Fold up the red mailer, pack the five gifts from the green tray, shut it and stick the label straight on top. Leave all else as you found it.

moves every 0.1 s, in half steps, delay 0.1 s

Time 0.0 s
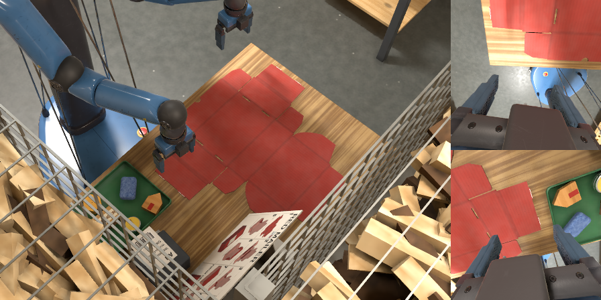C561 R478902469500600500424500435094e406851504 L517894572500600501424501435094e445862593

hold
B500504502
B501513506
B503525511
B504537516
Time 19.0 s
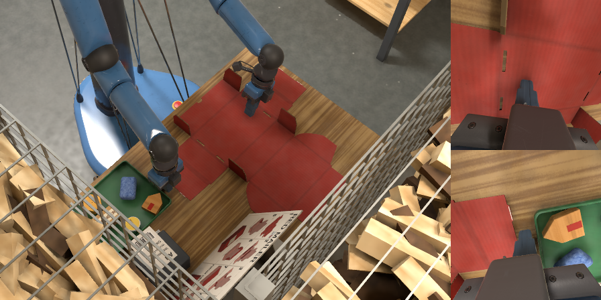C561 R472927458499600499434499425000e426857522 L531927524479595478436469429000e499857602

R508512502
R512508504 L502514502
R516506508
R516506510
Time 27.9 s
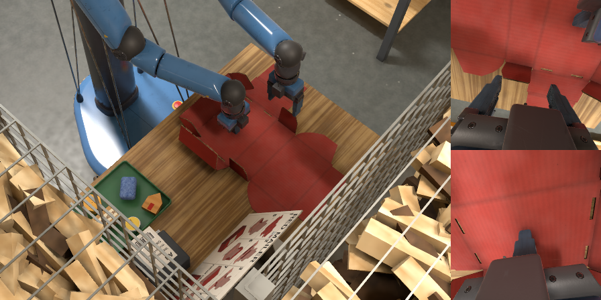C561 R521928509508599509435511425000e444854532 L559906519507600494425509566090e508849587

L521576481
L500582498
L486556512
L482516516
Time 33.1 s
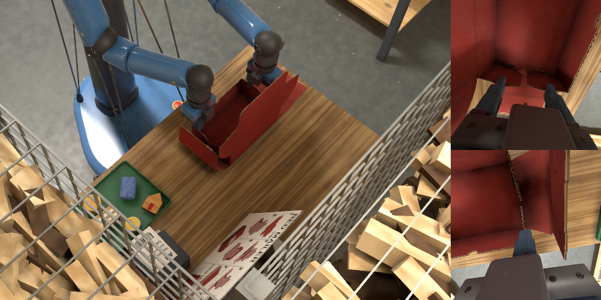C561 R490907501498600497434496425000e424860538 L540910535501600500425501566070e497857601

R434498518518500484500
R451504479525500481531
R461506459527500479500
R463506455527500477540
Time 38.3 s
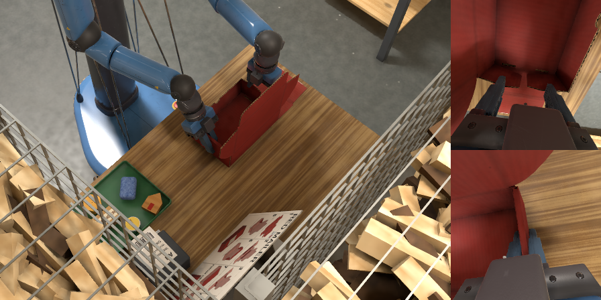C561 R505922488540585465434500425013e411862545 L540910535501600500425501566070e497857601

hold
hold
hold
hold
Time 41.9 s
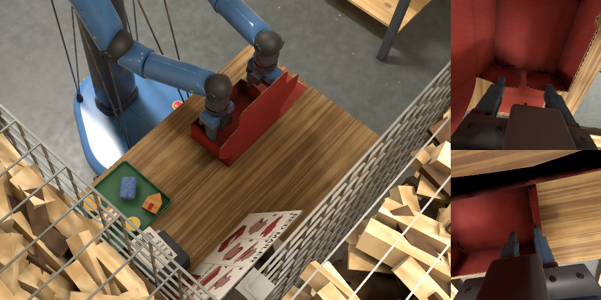C561 R506909495500600499434499425030e436857532 L540910535501600500425501566070e497857601

R502530496
hold
R500528496
hold
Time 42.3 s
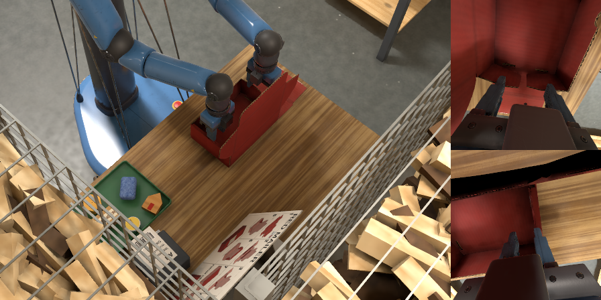C561 R507910495499600498434498425030e437856532 L540910535501600499425501566070e498856601

R500522496 L502510498
R500498494 L502488498
R502476494504500498477 L508466504502494500503
R518480510 L537470531500466500500
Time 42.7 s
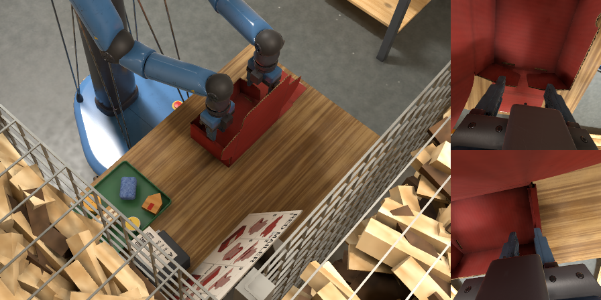C561 R507909495499600499434499425030e437857532 L540908535500600500425500566070e497857601

R529504533500500498470 L564492566500438500504
R523540531 L570508582500422498500
R514568514 L568516580500418498500
R504582504 L566524574500416498500
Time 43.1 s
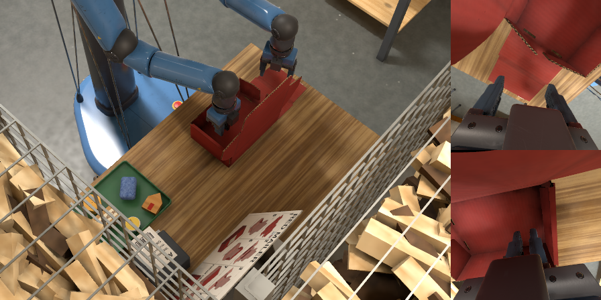C561 R511913499499600500434499425009e439856532 L553906549501600500403501523074e499858605

R500582500 L566532570502414498500
R498558500 L560538568502414500500
R500530500 L558540568500416498500
R500518502 L554548565500420498500
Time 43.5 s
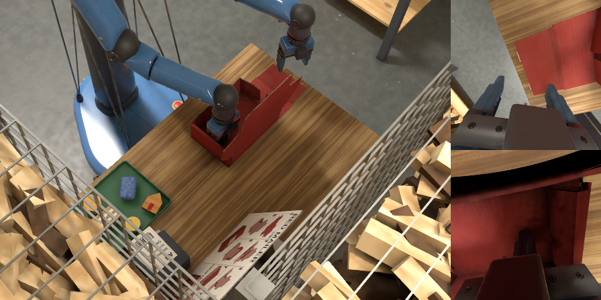C561 R511928500499600500434499425000e440855532 L566914564500600501409501459074e502858610

R498518502 L549552557500428498500
R498520502 L531534533502458498500
L514512508
hold
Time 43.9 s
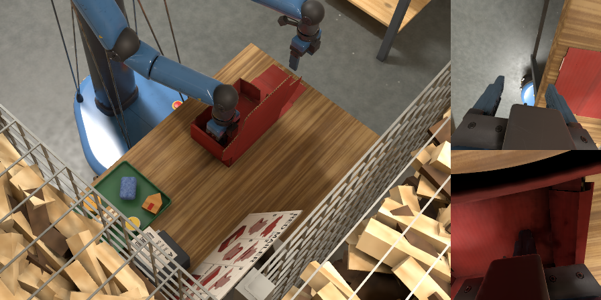C561 R512928500500600499434499425000e440855532 L574922574500600502434502425074e506857612

L502502496500500500500
L500502498
L502504498
L502520494
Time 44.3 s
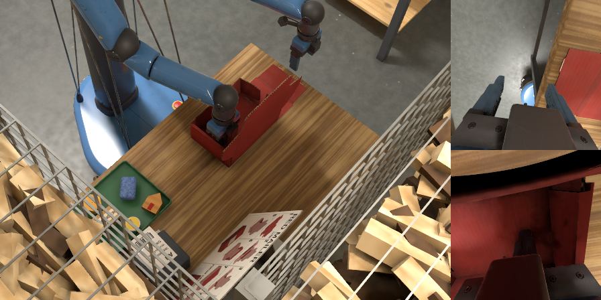C561 R512928500500600499434499425000e440855532 L574922574501600502434502425074e506857612

L500534490
L498530488
L496518488
L494508488
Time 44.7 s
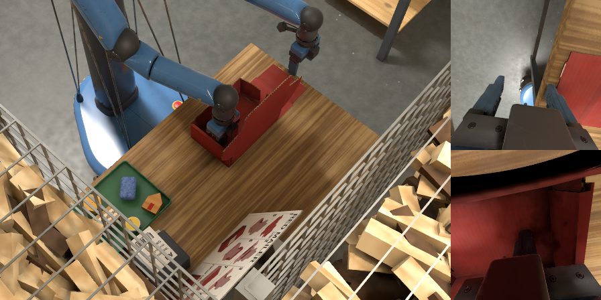C561 R512928500500600499434499425000e440855532 L574928572501600502434502425074e507857611

L492504488
L492504486
L494502488
L494498490
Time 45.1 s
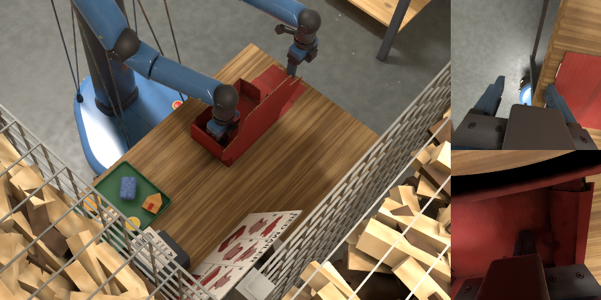C561 R512928500499600499434499425000e440855532 L573928571501600502434502425073e506857611

L494490490498500502500
L492474488488500510500
L490464482477500519500
L487464476475500523500
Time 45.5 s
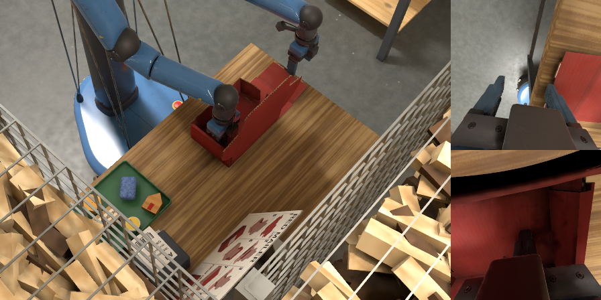C561 R512928500499600499434499425000e440855532 L572923570497600497434496425073e506857612

L483466470475500523500
L477478465473500523500
L473490461473500523500
L465504457475500523500
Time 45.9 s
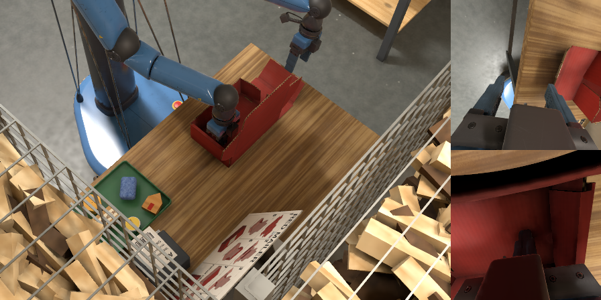C561 R512928500499600499434499425000e440855532 L568916565481596479436471428074e509856613

L459518453477500523500
L457520449479500521500
L459506449480498517500
L459488453480498517500
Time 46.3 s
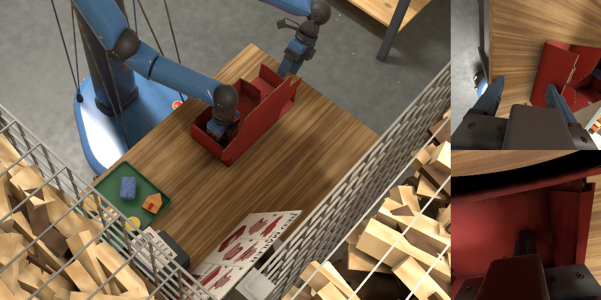C561 R512928500500600499434499425000e440855532 L559918555466586463443449435074e510856612

L457474453480500517500
L453474449479502519500
L451480447482500518500
L471490465488500512500
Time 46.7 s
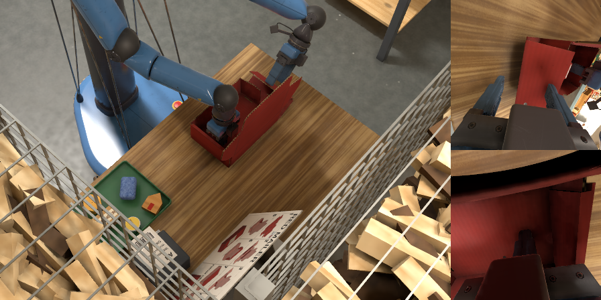C561 R512928500500600499434499425000e440855532 L550913545455574450451433445074e508856612

hold
hold
L504502498
hold
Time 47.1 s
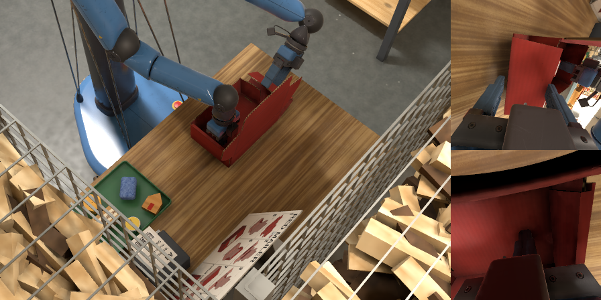C561 R512928500500600499434499425000e440855532 L547912542453570447453429447074e507857611

hold
L504506502498500504500
L506512504492500508500
L502514496488500510500
L494510488490500510500
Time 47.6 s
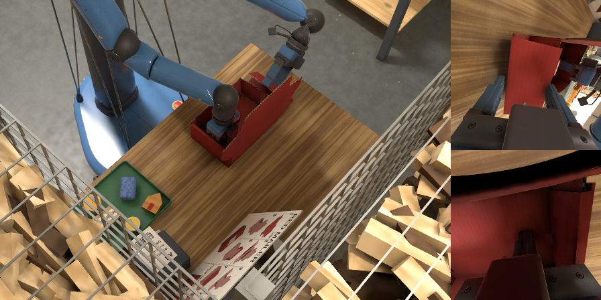C561 R512928500500600499434499425000e440855532 L548913543451567445455426450074e509856611

L490494484496500504500
L487478480500500494500
L485476480504500488500
L483480478506500488500
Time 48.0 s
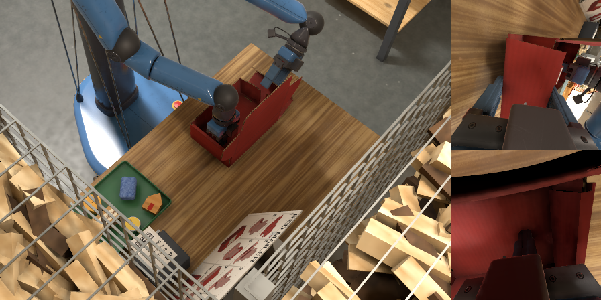C561 R512928500499600499434499425000e440855532 L546911540450564442457423453075e508856611

L481482475504500488500
L477484473498500486496
L473492469493502480500
L469504467487502472492
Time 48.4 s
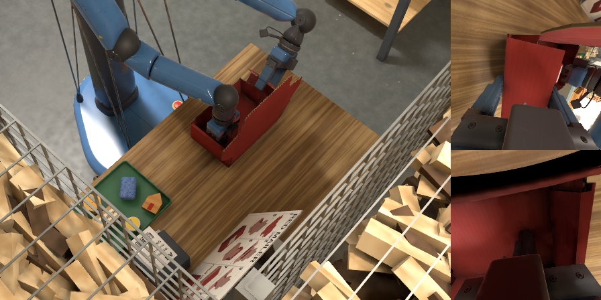C561 R512928500499600499434499425000e440855532 L542907536457571445451430448077e502858612

L467514467483504466500
L467522467483508464490
L473528471491508466500
L479534477499508468500
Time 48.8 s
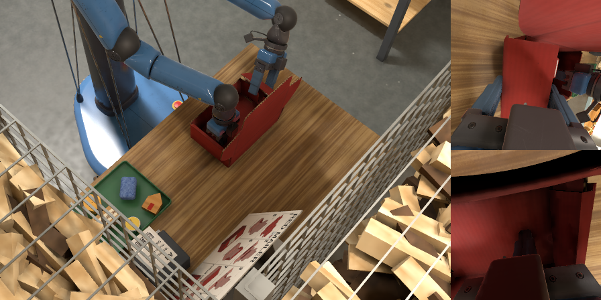C561 R511928500499600499434499425000e440855532 L538907531478580443440444444077e492861617

L483536480505508470500
L486540482511508474500
L490542484511506476500
L494546486511502478500
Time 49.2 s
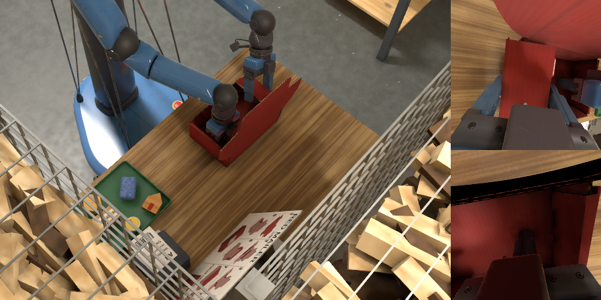C561 R511928500500600499434499425000e440855532 L537909529503587451432466435077e487861619

L496548488513498480500
L498548488512496482500
R500520500 L502550490506492486500
L506552492500490488500
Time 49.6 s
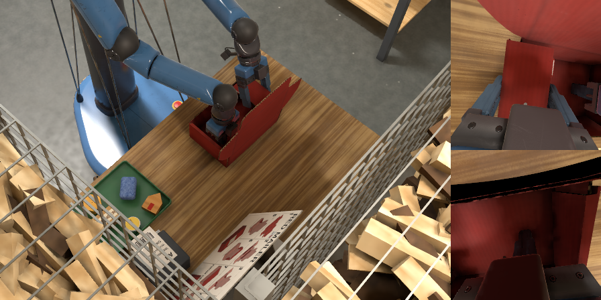C561 R511928500500600499434499425000e440855532 L536912528524590463429490430076e485861619

L508554494498488490500
L508558494496488492500
L510562496492490496500
L512562498488492502500
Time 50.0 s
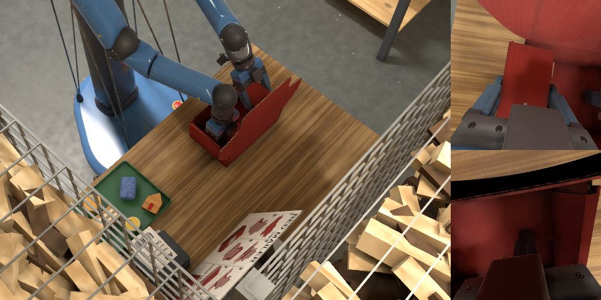C561 R511928500500600499434499425000e440855532 L538913529539587469432505427076e484861619

R506508494502500502500 L508508492502500502500
R506508492502500502500
L506508490
L500508496496500502500
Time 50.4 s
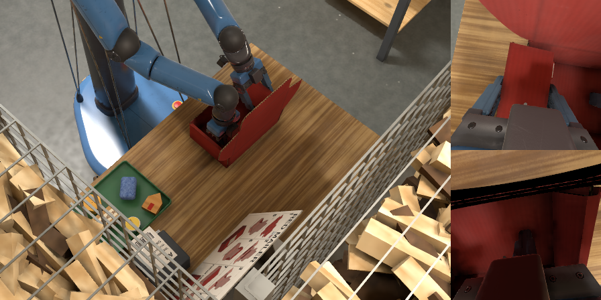C561 R512928499499600499434499425000e440855532 L540914528542586471432508427076e484862619

hold
L498508498498500502518
hold
hold
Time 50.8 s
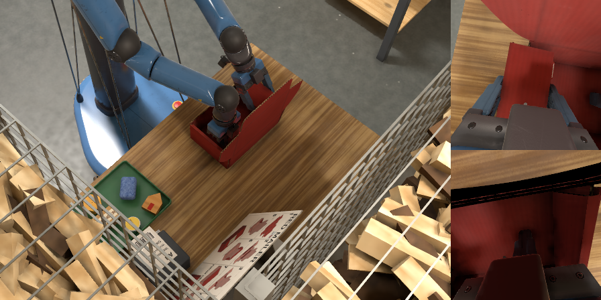C561 R512928499500600499434499425000e441855531 L540914528541586470432507427075e484862619

hold
hold
hold
R498508502 L500500500498500502500
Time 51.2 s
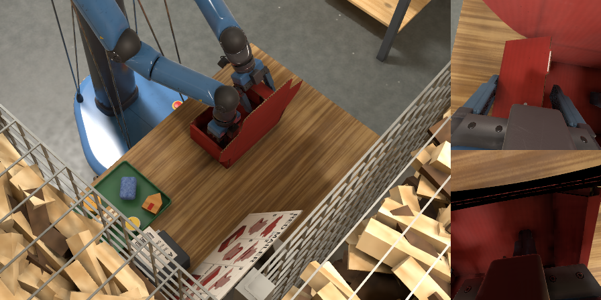C561 R512928499500600499434499425000e441855532 L540914528541586470432507427094e484862619

R498514502500502500500 L498496498494504512500
R500522502502504500500 L494492496489508524500
L492490494487508530500
R498524502 L492490492485510530500
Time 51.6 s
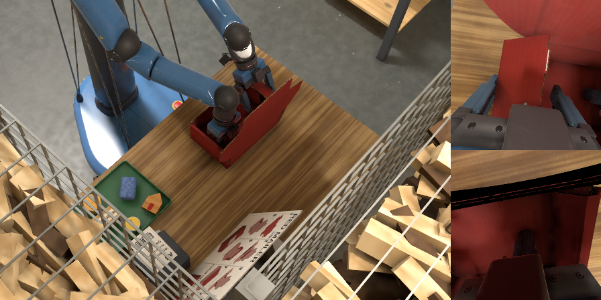C561 R512928499500600499433499426000e441855531 L539913528532588465429497429094e484862620

L494490494487510530500
L494490498487510530500
L492490500487512530500
L490490502489512530500
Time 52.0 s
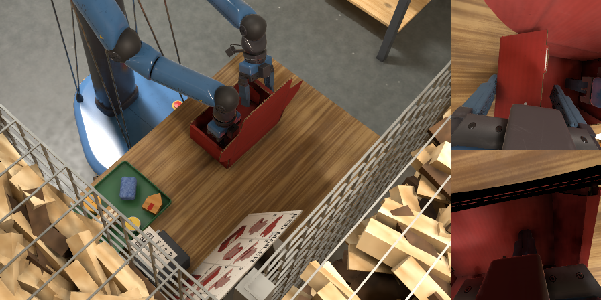C561 R512928499500600499433499426000e441855531 L537910528509588454428474436094e486862619

L490488502489512530500
L492488500487510532500
L496490498487508532500
L500492498489508532500
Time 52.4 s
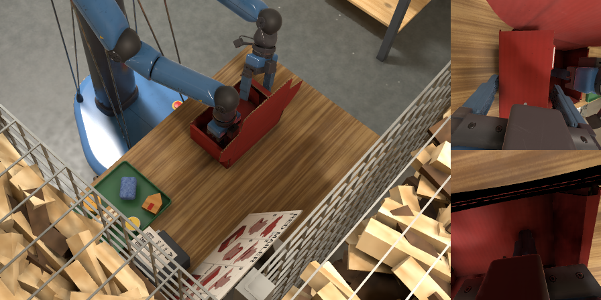C561 R512928499500600499433499426000e441855531 L534907528485582445431451446094e489861618

L502492496487508532500
L504492496487508532500
L504492496487508530500
L504490496487506528500
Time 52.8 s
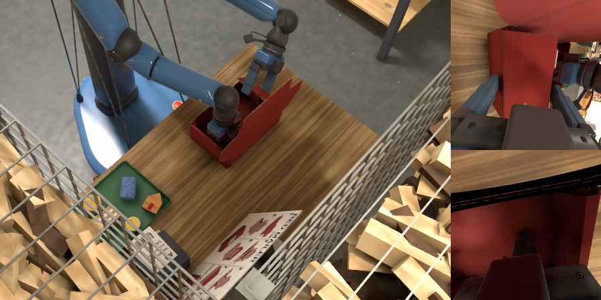C561 R512928499500600499433499426000e441855531 L534904529463570439442431456094e495860615

L502494496494504518500
hold
L502502496500500502500
hold
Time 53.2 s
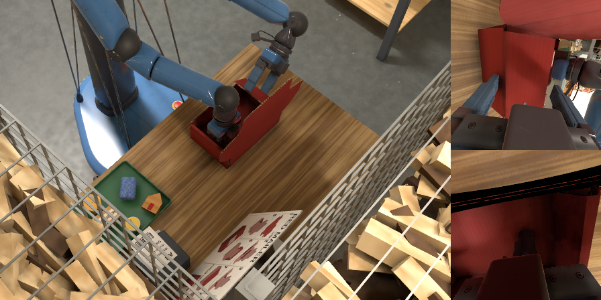C561 R512928499499600499433499426000e441855531 L534902529453561437450422462094e499859613

hold
L508508500492500508500
L514514502484502516500
L514526502486502514500
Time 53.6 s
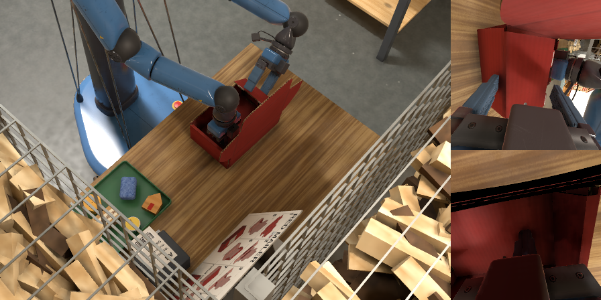C561 R512928499500600499433499426000e441855531 L535902529451558435452420464093e500859613

L512534502492502508500
L506524500496500504500
L504508498
hold
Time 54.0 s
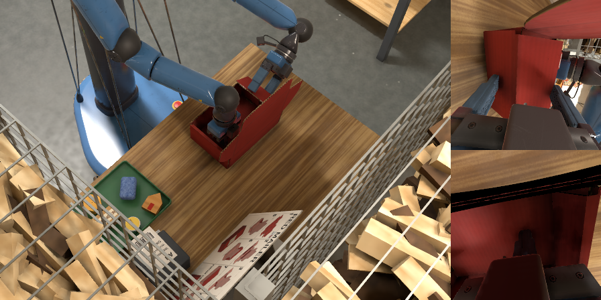C561 R512928499500600499433499426000e441855531 L537907530447549431458414471094e504858611

L502504496502500502478
hold
hold
hold
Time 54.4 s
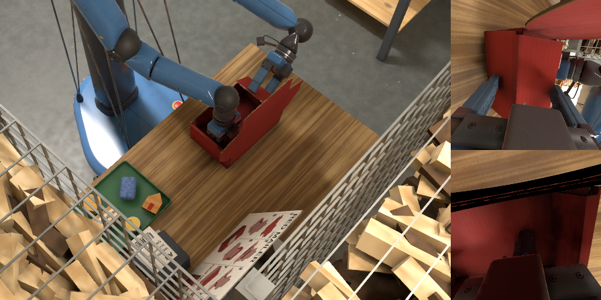C561 R512928499500600499433499426000e441855531 L537907530447549431458414471093e504857611

hold
hold
L502502498500500498497
L500506496506498488500
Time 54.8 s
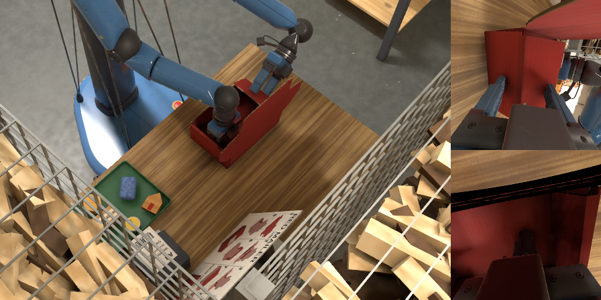C561 R512928499500600499433499426000e441855531 L537908530447549431458414471072e504857611

L498510494511496478497
L500512494513494474500
L500512494515494472500
L500510494515494474500
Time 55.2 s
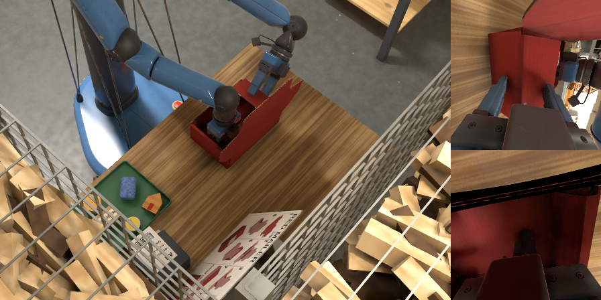C561 R512928499500600499433499426000e441855531 L536909530456561434447423464066e499859613

L500508494513494476496
L502508496513494476500
L502508496513492476500
L502510492515492474500
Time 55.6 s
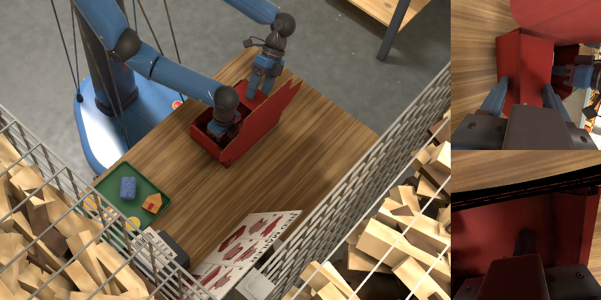C561 R512928499500600499433499426000e441855531 L536910529473575439436439454062e493861616

L502512488515492474496
L504512484515490474500
L504514486515490474497
L506516490513490474500
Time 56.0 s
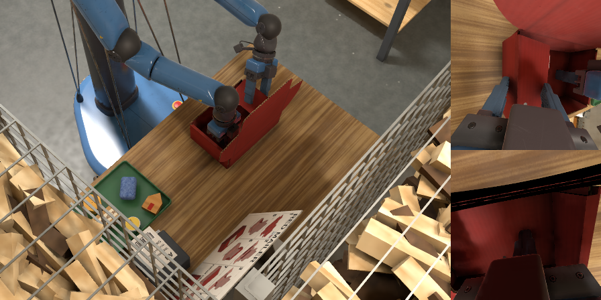C561 R512928499500600499433499426000e441855531 L535912527492585447429458443058e488861618

L508518490513488474497
L508522492513486474500
L506522492513488474497
L506522494511490476500
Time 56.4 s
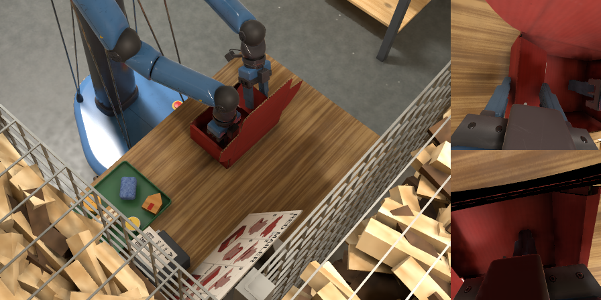C561 R512928499500600499433499426000e441855531 L537915526515589457429480433053e486861618

L508522496507492480496
L510524498504492484500
L510524498504492486490
L514520500500494490500
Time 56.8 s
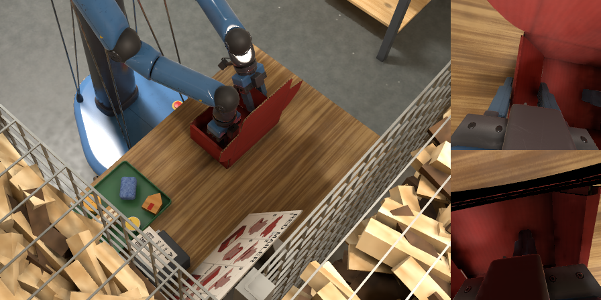C561 R512928499500600499433499426000e441855531 L538919526533588465431496427046e485861618

L512520500496498494490
L516514506496500498490
L518510508498500500490
L516508508502498500472
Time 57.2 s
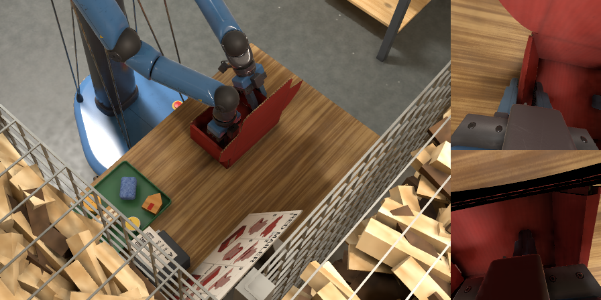C561 R512928499500600499433499426000e441855531 L540921527538585464433499426028e484862620

L512504504
R498524502500500500500
hold
hold
